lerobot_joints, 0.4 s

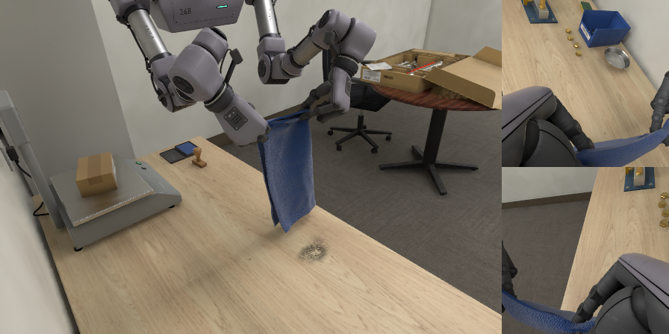R joints 32 -7 93 32 -111 34, 540 -79 325, -47 63 -62, 85 15 -50, 1, tips 15 29 124, 20 46 124, 5 45 63, -12 43 56, -28 40 50. L joints 31 -13 94 27 -109 36, 536 40 326, -45 -66 -60, -86 13 50, 1, tips 14 -28 125, 20 -45 124, 5 -45 63, -12 -43 56, -28 -40 51. Torso joints 718. Base. Camera 1152 -436 649, -77 39 -51, 49 87 -7
{"right_j1.pos": 32.1, "right_j2.pos": -7.0, "right_j3.pos": 93.3, "right_j4.pos": 32.0, "right_j5.pos": -110.7, "right_j6.pos": 34.0, "right_grip.pos": 1, "right_thumb_x.pos": 14.9, "right_thumb_y.pos": 29.1, "right_thumb_z.pos": 124.3, "right_index_x.pos": 20.3, "right_index_y.pos": 46.4, "right_index_z.pos": 124.1, "right_middle_x.pos": 5.0, "right_middle_y.pos": 44.7, "right_middle_z.pos": 62.8, "right_ring_x.pos": -11.8, "right_ring_y.pos": 42.7, "right_ring_z.pos": 55.6, "right_little_x.pos": -27.7, "right_little_y.pos": 40.1, "right_little_z.pos": 50.5, "left_j1.pos": 30.6, "left_j2.pos": -12.7, "left_j3.pos": 94.3, "left_j4.pos": 27.2, "left_j5.pos": -108.7, "left_j6.pos": 35.7, "left_grip.pos": 2, "left_thumb_x.pos": 14.0, "left_thumb_y.pos": -28.2, "left_thumb_z.pos": 124.9, "left_index_x.pos": 20.2, "left_index_y.pos": -44.8, "left_index_z.pos": 123.7, "left_middle_x.pos": 5.0, "left_middle_y.pos": -44.6, "left_middle_z.pos": 62.9, "left_ring_x.pos": -11.8, "left_ring_y.pos": -42.6, "left_ring_z.pos": 55.6, "left_little_x.pos": -27.8, "left_little_y.pos": -40.3, "left_little_z.pos": 50.8, "t1.pos": 717.8, "forward.pos": 0.0, "left.pos": 0.0, "turn_left.pos": 0.0}

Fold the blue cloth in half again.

{"right_j1.pos": 32.1, "right_j2.pos": -7.0, "right_j3.pos": 93.3, "right_j4.pos": 32.0, "right_j5.pos": -110.7, "right_j6.pos": 34.0, "right_grip.pos": 0, "right_thumb_x.pos": 16.2, "right_thumb_y.pos": 40.4, "right_thumb_z.pos": 120.7, "right_index_x.pos": 19.5, "right_index_y.pos": 37.3, "right_index_z.pos": 120.0, "right_middle_x.pos": 5.0, "right_middle_y.pos": 44.7, "right_middle_z.pos": 62.7, "right_ring_x.pos": -11.6, "right_ring_y.pos": 42.2, "right_ring_z.pos": 55.9, "right_little_x.pos": -27.5, "right_little_y.pos": 39.9, "right_little_z.pos": 50.9, "left_j1.pos": 30.6, "left_j2.pos": -12.6, "left_j3.pos": 94.3, "left_j4.pos": 27.2, "left_j5.pos": -108.7, "left_j6.pos": 35.7, "left_grip.pos": 0, "left_thumb_x.pos": 16.3, "left_thumb_y.pos": -43.3, "left_thumb_z.pos": 120.9, "left_index_x.pos": 19.3, "left_index_y.pos": -35.1, "left_index_z.pos": 119.1, "left_middle_x.pos": 5.0, "left_middle_y.pos": -44.4, "left_middle_z.pos": 63.0, "left_ring_x.pos": -11.6, "left_ring_y.pos": -42.2, "left_ring_z.pos": 55.7, "left_little_x.pos": -27.5, "left_little_y.pos": -40.0, "left_little_z.pos": 51.2, "t1.pos": 717.8, "forward.pos": 0.1, "left.pos": 0.0, "turn_left.pos": 0.0}
